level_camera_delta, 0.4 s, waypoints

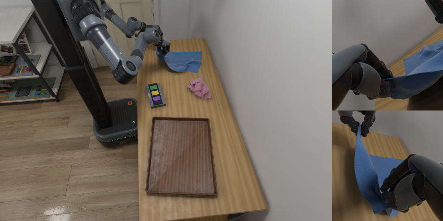R -30 820 1068, 0 100 0, 66 0 76, 0, tips 16 42 121, 24 55 124, 6 52 123, -14 43 56. L -52 824 1239, 46 89 5, -88 46 -9, 0, tips 16 -38 124, 24 -51 125, 6 -47 124, -14 -42 56. Base. Camera 953, -1 81 59, 100 1 0

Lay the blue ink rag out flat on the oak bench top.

R427558492500499500501t504523489i499487495m500490495r500499501 L427560493500501497500t505466484i498519491m500513491r500500500 B500500500
